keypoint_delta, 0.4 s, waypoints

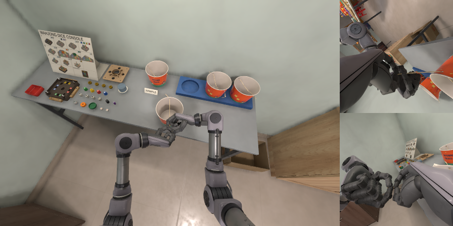R -6 598 220, -70 44 -56, -67 -12 74, 0, tips 15 41 109, 21 49 110, 5 43 71, -11 40 63, -27 37 57. L 14 573 217, 62 15 77, -69 -37 62, 0, tips 14 -42 108, 21 -49 109, 5 -44 64, -12 -43 57, -28 -40 52. Base. Head 0 62. Camera 1596, 0 88 47, 100 0 0

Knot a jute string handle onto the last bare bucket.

Rt502506497i500495497m500500495r500500495l500500497 L500500500496498504504502497t502510501i501488501m500501510r500503509l500502507 B500500500
